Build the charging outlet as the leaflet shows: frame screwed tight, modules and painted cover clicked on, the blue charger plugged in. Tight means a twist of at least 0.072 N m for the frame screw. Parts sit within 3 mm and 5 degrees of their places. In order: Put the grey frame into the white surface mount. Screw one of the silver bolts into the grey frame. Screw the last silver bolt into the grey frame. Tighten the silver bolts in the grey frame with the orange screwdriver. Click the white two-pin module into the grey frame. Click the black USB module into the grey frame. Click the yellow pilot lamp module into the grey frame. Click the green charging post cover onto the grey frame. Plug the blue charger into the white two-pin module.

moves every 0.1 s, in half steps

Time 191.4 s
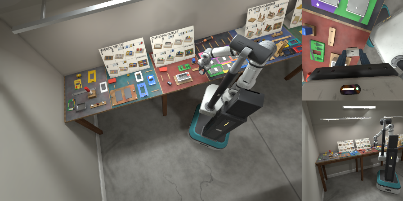C564 R584787453500600500556500417039e642674401

R364476497500542500500
R359494495499540503500
R366506496499538503500
R379516497499534503500
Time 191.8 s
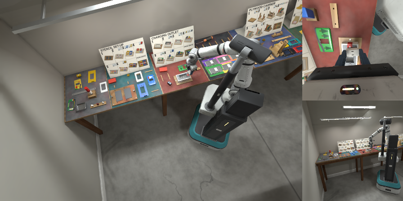C564 R557786452501600500532500405039e627677409

R412524498500522500500
R445526499
R476520499
hold
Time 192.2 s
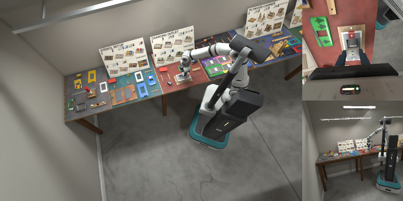C564 R547790452501600500526500403039e616680413

hold
hold
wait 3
R498504501
R498510501500502500500
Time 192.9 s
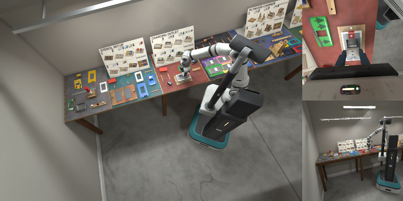C564 R547790452501600500526500403039e616680413

R498516501
R500518500
R500518500
R500518500
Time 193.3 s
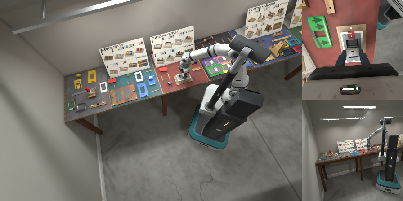C564 R547793452501600500525500403039e614681414

R500518500
R500516500
R500510500
hold
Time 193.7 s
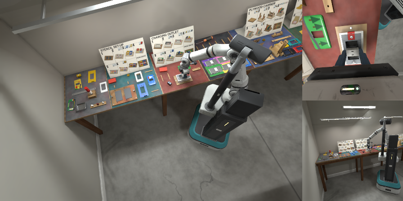C564 R547797452501600500525500403039e612682415

hold
hold
R500506500
R500510500
R500514500
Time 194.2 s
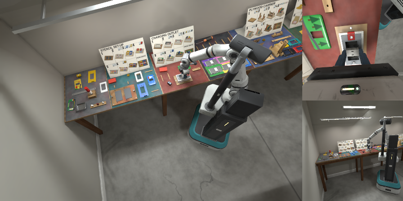C564 R547798452501600500525500403039e612682415

R500512500
R500510500
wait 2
R500504500
R500498500
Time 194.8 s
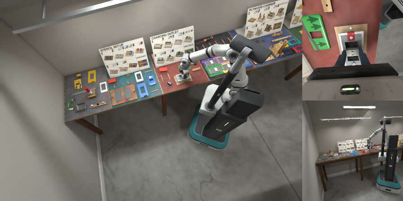C564 R547798452500600500525500403039e612682416

R500496500
R500496500501500502500
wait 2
R500496500500500500514
R500496500500500500509
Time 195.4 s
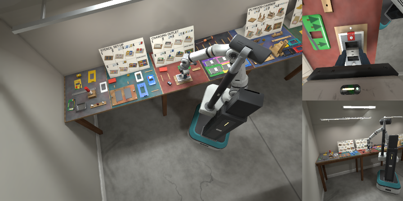C564 R547798452501600500525499403040e612682415

hold
R500498500
hold
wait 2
R497486499500498500500
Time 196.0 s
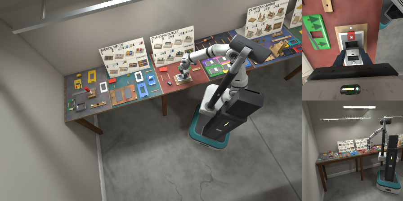C564 R547798452500600500525500403048e612682415

R488470496500494500500
R456464482500480500500
R420470469500466500507
R389486458500454500500
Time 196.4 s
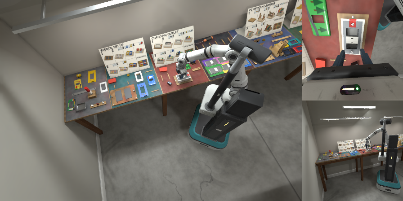C564 R536791448500600500541500409051e610683414

R381498456500448500500
R389518458500452500500
R406532466500462500500
R441542477498478501500
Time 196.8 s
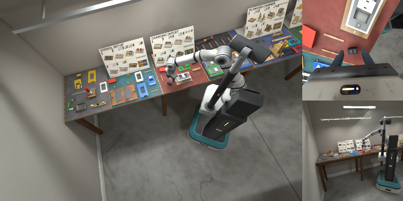C564 R515795440501600500566499425055e595691414

R469540488499490503500
R491526496
hold
hold
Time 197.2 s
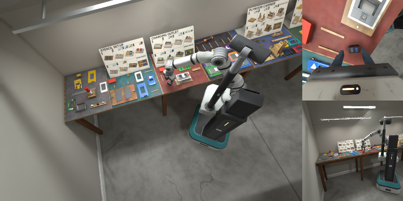C564 R513800439500600500568500426055e590694414

hold
hold
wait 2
R502508496500498500500
R506514494500494500500
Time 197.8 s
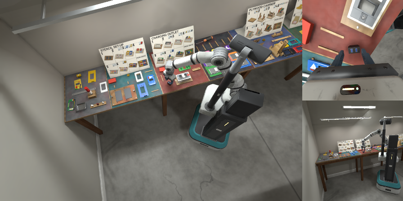C564 R513801438500600500568500427055e590694414

R506520494
R502518496
R501514497
hold
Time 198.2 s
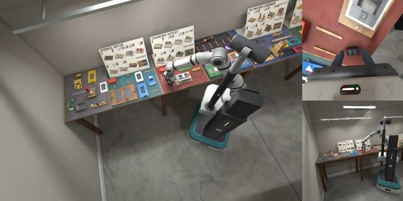C564 R514804438500600500569500428055e589694414

hold
R501498502500500500460
R500498500500500500460
R500500500500500500460
R500500500500500500460
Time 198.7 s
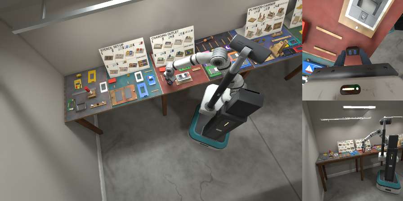C564 R514804438500600500569500428040e589694414

R500500500500500500460
hold
R500500500
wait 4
R500484500500502500500
R504466502500506500500
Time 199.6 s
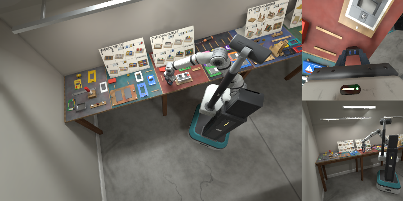C564 R514803438500600500569500428039e590694414

R514434508500514500500
R532416513500524500500
R562422528500540500500
R591448541500552500500
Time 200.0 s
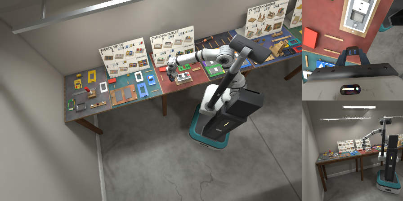C564 R520789440499600500556501417039e599688413

R605480548499556498500
R600500544499552498500
R572518533501534497500
R543522520
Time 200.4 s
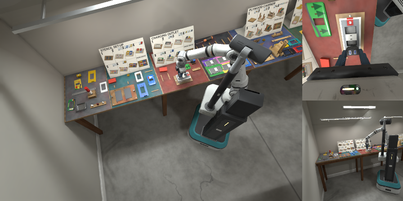C564 R539787449500600500526500403039e612682413

R517518508502502499500
hold
hold
hold
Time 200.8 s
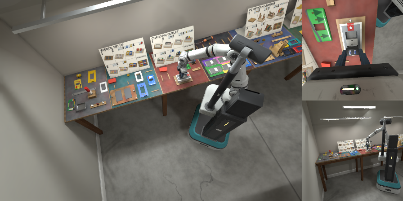C564 R541790450500600500525500403039e612682414

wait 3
R499502498
R497508499
R497514499
R500516500
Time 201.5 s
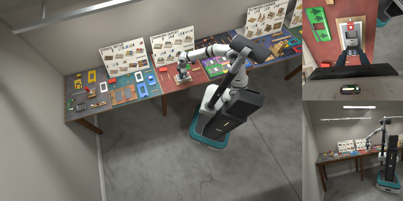C564 R540791450500600500525500403039e611682414

R502518499
R500516500
R500514500
R503510501
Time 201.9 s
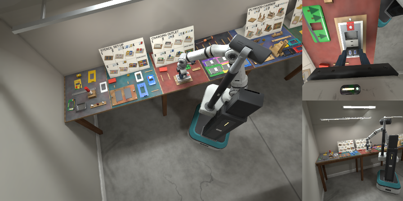C564 R540794450500600500525500403039e610683415

R503506501
R500504500
R500504500
R500504500
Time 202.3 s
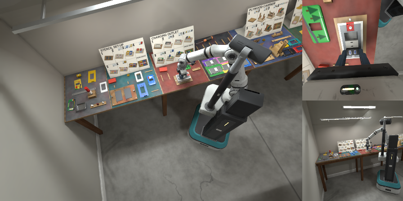C564 R541796450500600500525500403039e609683415

hold
hold
R500500500
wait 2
R500506500
R500510500
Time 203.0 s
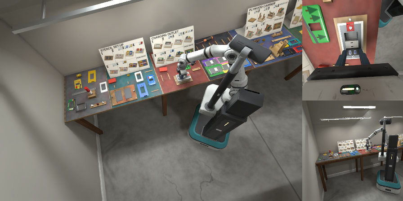C564 R541796450500600500525500403039e609683415

R500514500
R500512500
R500510500
hold
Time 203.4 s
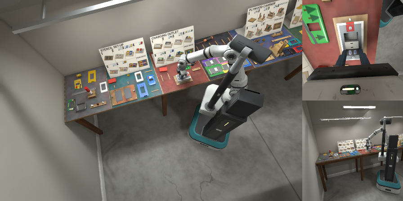C564 R541798450500600500525500403039e608684415

hold
R500504500
R500498500
R500496500
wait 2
R500496500500500500514
R500496500500500500509
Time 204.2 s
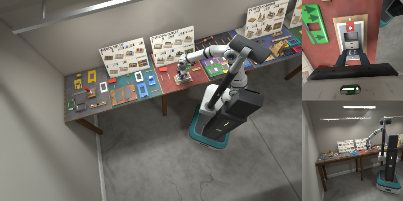C564 R541798450500600500525500403039e609684415

hold
hold
hold
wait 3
R500498500
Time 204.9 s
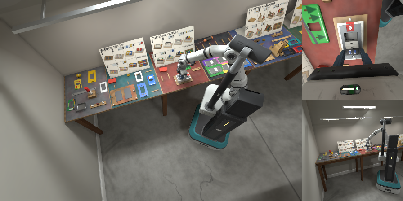C564 R541797450500600500525500403048e609683415

R500490500e498490501
R500478500e498476501
R500464500e498464501
R500454500e502458499
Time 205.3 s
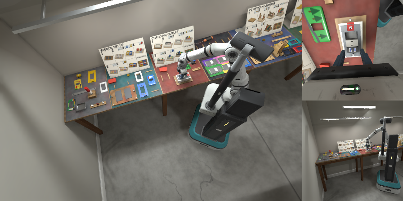C564 R541792450500600500525500403048e609679415

R500444500e505454497
R500444500e503454498
R500452500e502454499
R500456500e500456500
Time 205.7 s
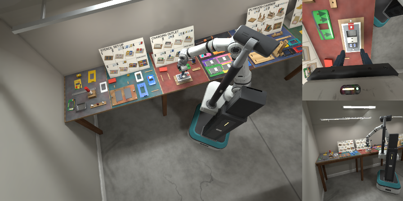C564 R541781450500600500525500403048e610670415

R502460499e498456501
R500456500e498456501
R500456500e498456501
R500454500e500456500
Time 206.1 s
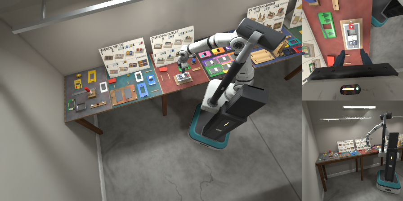C564 R541773450500600500525500403048e609661415

R500456500e500456500
R500456500e498456501
R500454500e500456500
R500456500e500456500
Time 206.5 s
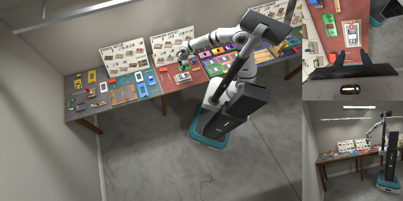C564 R541763450500600500525500403048e609652415

R500456500e500456500
R500456500e498456501
R500456500e498456501
R500460500e498456501
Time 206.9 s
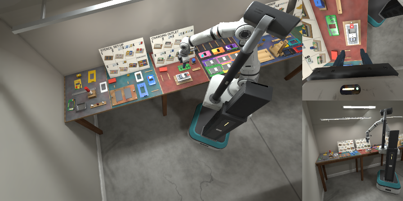C564 R541755450500600500525500403048e609643415

R500468500e495458503
R500478500e495470503
hold
hold
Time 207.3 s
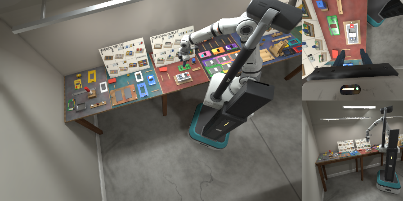C564 R541751450500600500525500403048e608637415

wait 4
B500500501
B500500505
B500500511
B500500518
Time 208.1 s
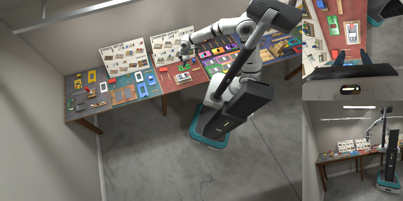C564 R540751450500600500525500403048e608637415

B500500527
B501500534
B501500542
R499500498 B501500548
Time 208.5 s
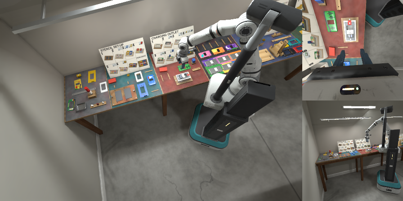C564 R537751444500600500530500405048e607637413

B500499557
B501499564
B501499570
R500500500 B501499577
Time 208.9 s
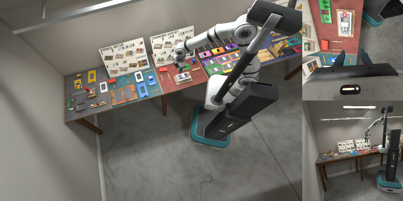C564 R530751432500600500541500409048e603637409

B500498585
B501499592
B502499599
R498500501 B501498603
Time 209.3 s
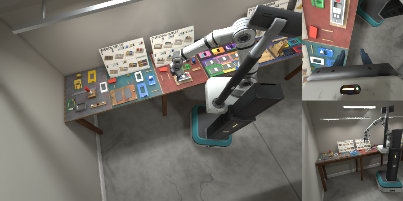C564 R523751413500600500555500416048e599637402

B501497609
B502498615
B502498621
R498502501 B500495622
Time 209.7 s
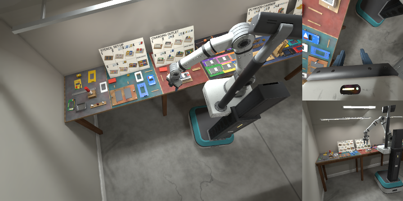C564 R518752389500600500571500429048e595637393

B502497626
B504498630
B500492625
B498491624
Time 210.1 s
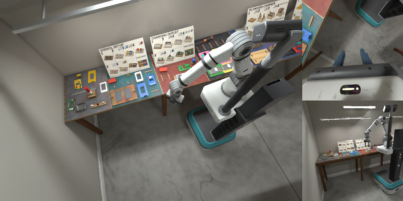C564 R520752356501600500587500450048e593638380

B501496624
B501493626
B498487618
B501491623
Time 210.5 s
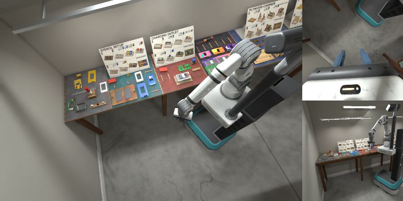C564 R531751326500600500596501473048e594638367

R494502501 B503491632
B497484621
B497485615
B500491611
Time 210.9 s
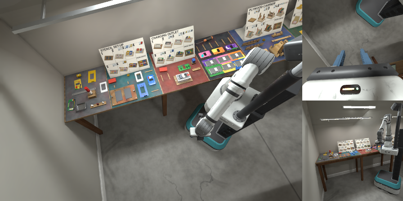C564 R553749296498600500600502502048e599637354

B500487612
B498482604
B501486606
R488506496 B502485613
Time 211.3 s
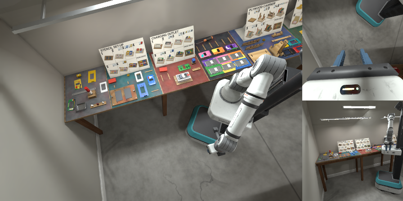C564 R574750275499600499596501526048e607637343

B500479604
B502481601
B505482606
B503477601
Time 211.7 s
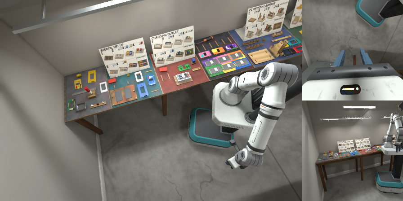C564 R598751260500600500588500547048e616637335

R507496507 B502476593
B506480589
B505476586
B503473576
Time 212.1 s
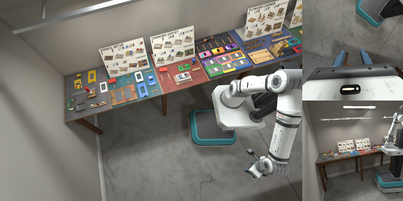C564 R622752253500600501578500563048e626637330

B505475571
B506475572
R493506493502500499500 B505472563
B505472557
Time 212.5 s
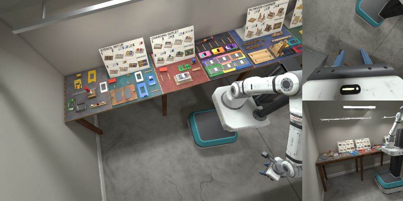C564 R640751252500600500569500573048e633637328

B506473556
B504471550
B504471542
B504471538
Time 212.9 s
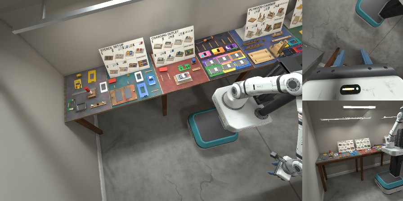C564 R651751252500600500563500578048e637637327

R496502498 B503470534
hold
R502498503 B503470519
B507470514
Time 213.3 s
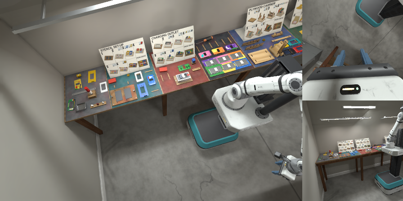C564 R655751252500600500560500580048e638637327

B511470514
B515470515
B520471517
B526471517
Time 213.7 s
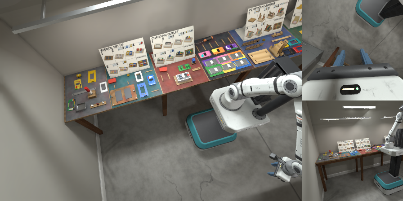C564 R648751251500600500560500580048e632637325

B531472518
B536472518
B540473518
B544474518
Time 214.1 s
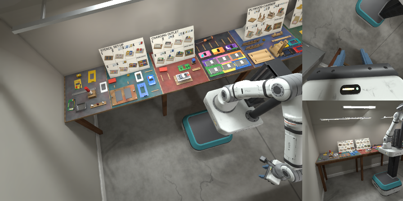C564 R634751247500600500560500580048e619637322

B548474519
B552475519
B555476519
B558477519
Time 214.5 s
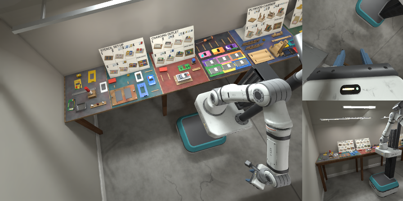C564 R614751242500600500561500580048e599637317

B560477518
B562478518
B563479518
B563480518
